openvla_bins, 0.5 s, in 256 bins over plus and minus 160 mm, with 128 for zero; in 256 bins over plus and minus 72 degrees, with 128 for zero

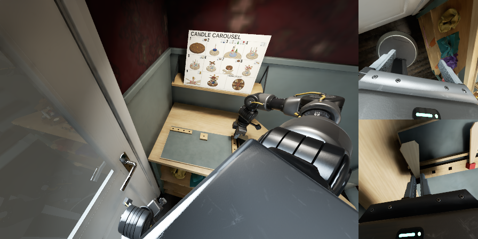R 374 106 850, 0 69 73, -23 71 -67, 11. L -110 407 563, 9 49 87, 72 -64 28, 110. Base. Head -38 47. Camera 749, 0 -69 -73

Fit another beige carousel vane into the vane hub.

128 120 120 128 128 128 0 128 128 128 128 128 128 255 128 128 128 128 128
